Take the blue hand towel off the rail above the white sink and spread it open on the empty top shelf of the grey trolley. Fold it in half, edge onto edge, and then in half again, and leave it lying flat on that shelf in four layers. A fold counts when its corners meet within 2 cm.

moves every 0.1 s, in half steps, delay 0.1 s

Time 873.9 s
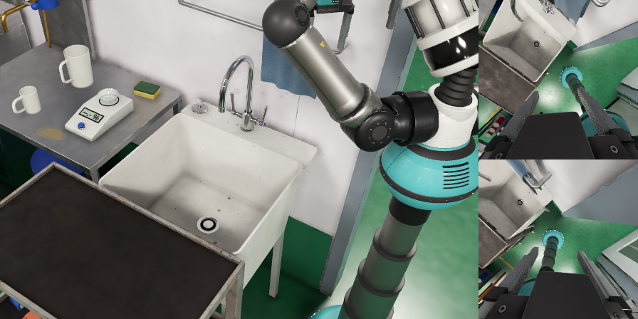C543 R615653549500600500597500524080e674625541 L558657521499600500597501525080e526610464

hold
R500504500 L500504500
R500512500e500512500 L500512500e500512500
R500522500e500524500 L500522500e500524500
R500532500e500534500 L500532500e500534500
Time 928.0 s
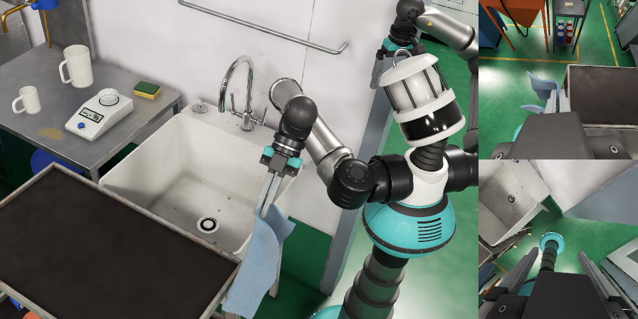C543 R616700549500600500597500524080e675672541 L519704426468579448409491541003e538688517

L473524513500478504500
L466526517498476510500
L463526521496474515500
L460524522495478521500
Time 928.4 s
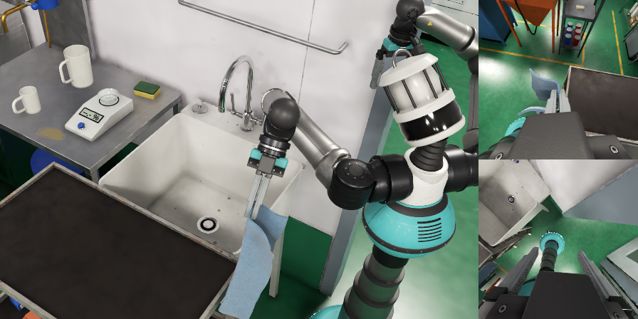C543 R615700549500600500597500524080e675672541 L514709428474578443404487527003e536701518

L459518525492484524500
L462514526489488528500
L464512527487490527500
L471514523488494517500
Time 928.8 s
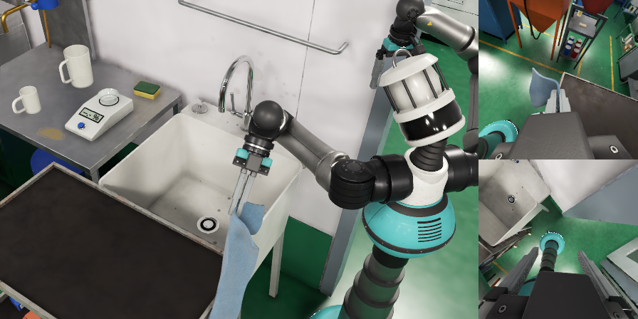C543 R616700549500600500597500524080e675672541 L505713434469568434405472515003e538719520

L481518521494496505500
L496522518498498492500
L508526516501500479500
L515530513505502470500
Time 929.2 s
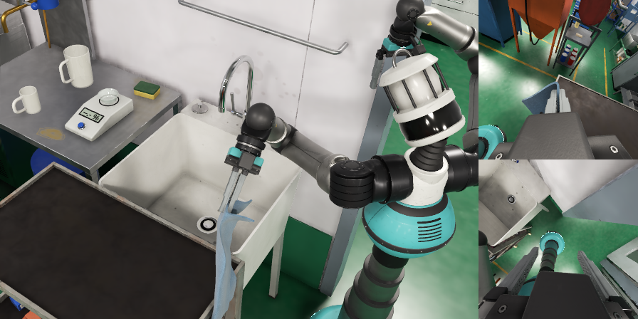C543 R616700549500600500597500524080e675672541 L501717438468563429406468514003e543730520

L520532513507504465500
L520532513506504463500
L520530513504504464500
L520530513506504463500
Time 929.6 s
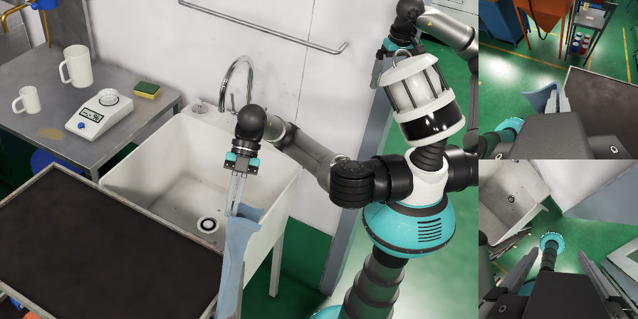C543 R616700549500600500597500524080e675672541 L504724441483571432401491515003e544728521

L521528512506502463500
L521528512506502463500
L521528512506504463500
L520528513505504466500
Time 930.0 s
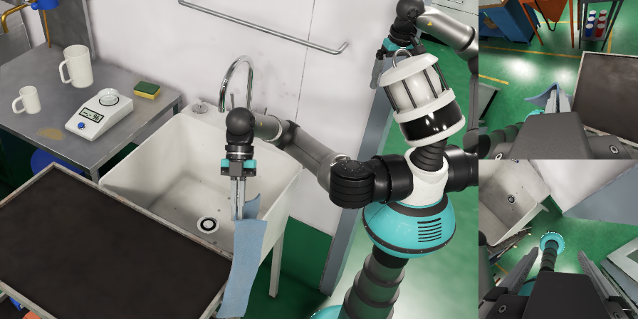C543 R616700549500600500597500524080e675672541 L509731444503576435403518517003e544727521

L520528513505504466500
L521528510506504463500
L521526512506502463500
L521526512506502463500
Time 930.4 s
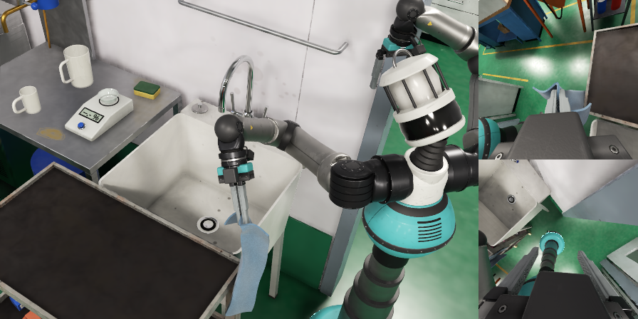C543 R616700549500600500597500524080e675672541 L513737446521575438412543521003e544727521

L519526511505504466500
L516524510505502470500
L513522509505500475500e498494501
L504522503506498486500e497484504
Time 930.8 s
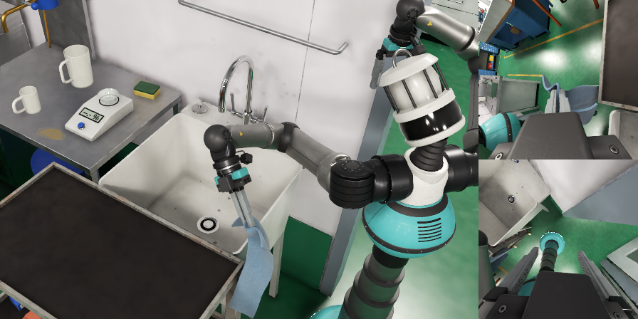C543 R616700549500600500597500524080e675672541 L518743449539570440426563525003e544728521

L496520500506496499500e494484501
L486518494504494513500e493490499
L478516491503492523500
L475514490503488528500
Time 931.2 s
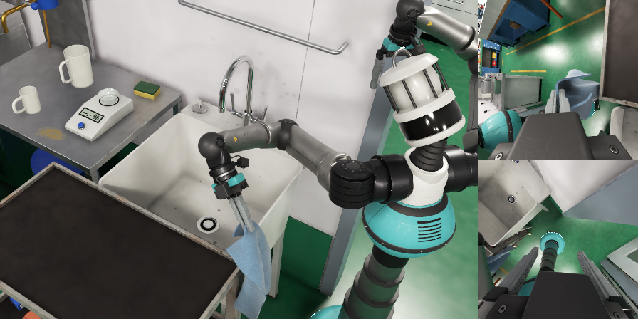C543 R615700549500600500597500524080e675672541 L517747449542571444427563525003e543725521

L472514489504488530500
L472516489503490532500
L474516488503488532500
L472514489504488530500
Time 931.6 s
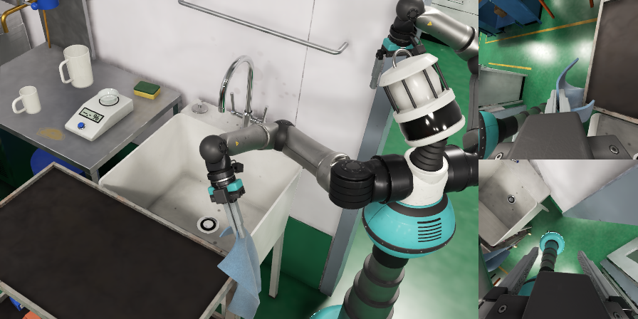C543 R615700549500600500597500524080e675672541 L511751446530581449413545520003e540725519

L472514489504490530500
L472514489502490530500
L472512489502488530500
L471512487504488530500
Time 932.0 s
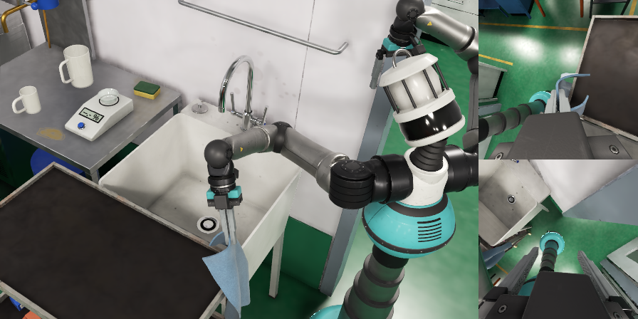C543 R616700549500600500597500524080e675672541 L505754444515587453404523513003e539726518

L471514487504488531500
L472512489503490532500
L474512488502490530500
L474512488504488530500
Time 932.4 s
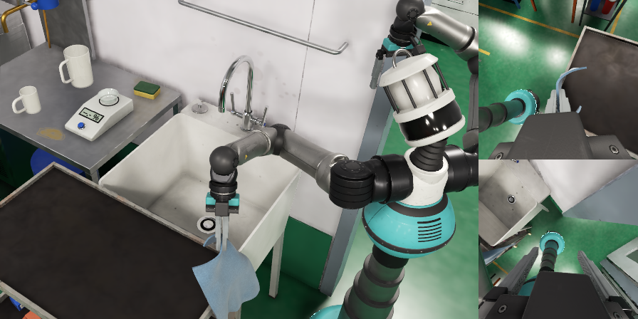C543 R615700548500600500597500524080e675672541 L499757441498590456400500504003e538728518

L471512487504488530500
L471510487504490530500
L471512492504492530500
L467514501502496526500
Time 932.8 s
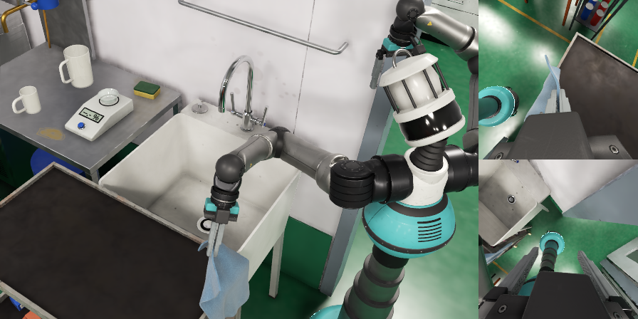C543 R616700549500600500597500524080e675672541 L493759438482589458403478496003e538730517

L462518510499500521500
L455522522496510513500
L449526537492518506500
L444530548491524500500
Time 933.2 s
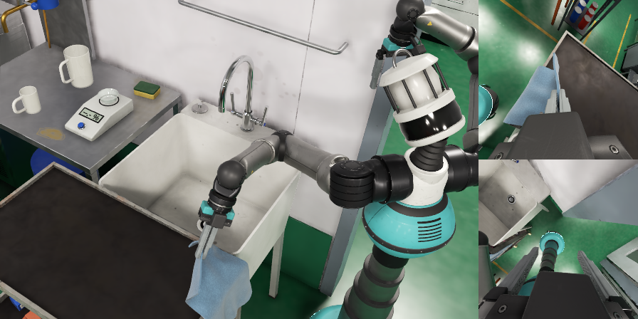C543 R616700549500600500597500524080e675672541 L484763440468585457407463497003e542734518

L443532555490528498500
L439532557490530498500e518536491
L439534557489530496500e512538487
L441534556489530496500e505528488
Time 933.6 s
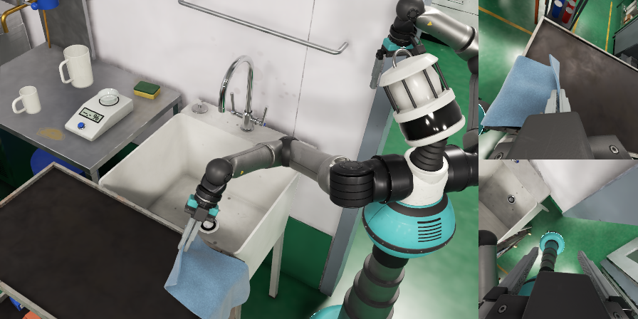C543 R616700549500600500597500524080e675671541 L471770452461582458408465518003e546740517

L442532558490530498500
L441532556491528500500
L443536551495524503500
L445538546499518507500
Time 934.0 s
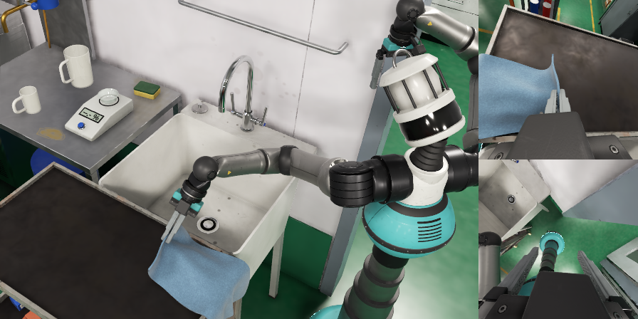C543 R616700549500600500597500524080e675672540 L458778465454579461414469540003e546745515

L449538541503514510500
L457536535504508513500
L464532527507502514500
L476522519507500510500
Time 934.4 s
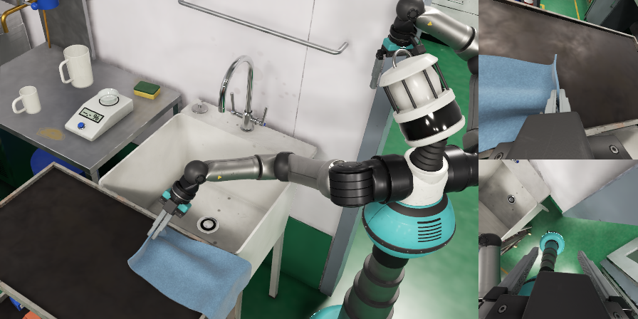C543 R615700549500600500597500524080e675672540 L447786474445576466420464548003e545749511

L483514511504500507500
hold
L498502501
hold
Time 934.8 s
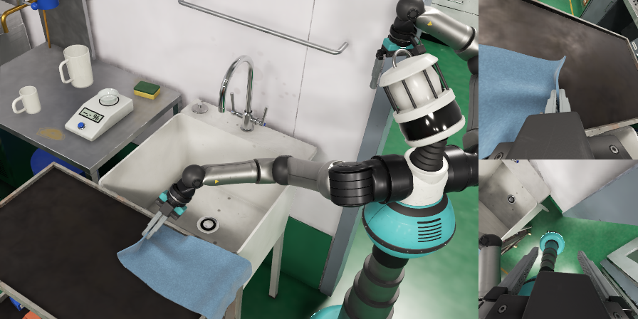C543 R616700549500600500597500524080e675672540 L443790477441574469422458547003e545750510

hold
hold
hold
hold
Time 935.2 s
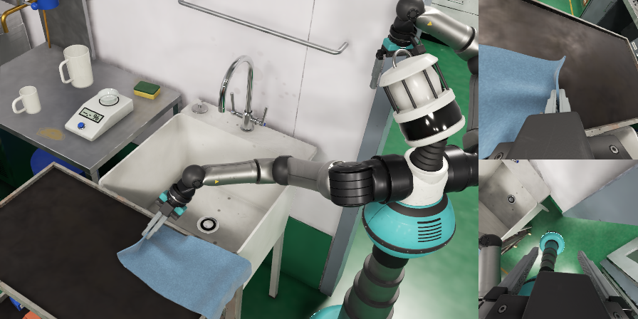C543 R616700549500600500597500524080e675672540 L443790477441574469423458547003e545750510

hold
hold
hold
hold
